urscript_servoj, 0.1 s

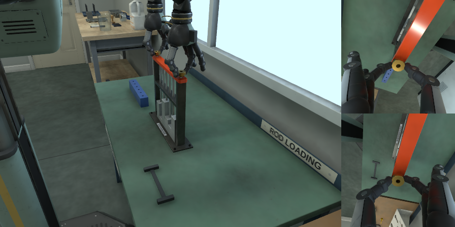R joints 109 19 -109 113 -72 12 161, 450 -54 297, 0 0 -100, 93 36 0, 23, tips 0 -22 144, 23 84 143, 0 19 146, -23 78 145. L joints 122 38 -127 123 -63 12 -167, 447 197 297, 0 0 -100, -92 -39 0, 22, tips 0 21 144, 23 -89 140, 0 -19 146, -23 -78 145. Torso joints 853. Base. Camera 158 -751 570, 30 82 -49, 94 -35 -1
servoj([1.9041, 0.3367, -1.9044, 1.9714, -1.2497, 0.2023, 2.8178]) # right
rq_move(209) # right
set_thumb([0.000, -0.022, 0.144]) # right
set_index([0.023, 0.084, 0.143]) # right
set_middle([0.000, 0.019, 0.146]) # right
set_ring([-0.023, 0.078, 0.145]) # right
servoj([2.1268, 0.6654, -2.2204, 2.1489, -1.1024, 0.2074, -2.9159]) # left
rq_move(210) # left
set_thumb([0.000, 0.021, 0.144]) # left
set_index([0.023, -0.089, 0.140]) # left
set_middle([0.000, -0.019, 0.146]) # left
set_ring([-0.023, -0.078, 0.145]) # left
set_torso([0.853])
set_base([0.000, 0.000, 0.0000])

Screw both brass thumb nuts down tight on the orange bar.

servoj([1.9052, 0.3356, -1.9049, 1.9706, -1.2497, 0.2044, 2.8093]) # right
rq_move(239) # right
set_thumb([0.000, -0.007, 0.139]) # right
set_index([0.023, 0.088, 0.141]) # right
set_middle([0.000, -0.004, 0.137]) # right
servoj([2.1260, 0.6647, -2.2195, 2.1468, -1.1013, 0.2065, -2.9118]) # left
rq_move(239) # left
set_thumb([0.000, 0.006, 0.139]) # left
set_middle([0.000, 0.002, 0.138]) # left
set_base([0.000, 0.000, 0.0002])
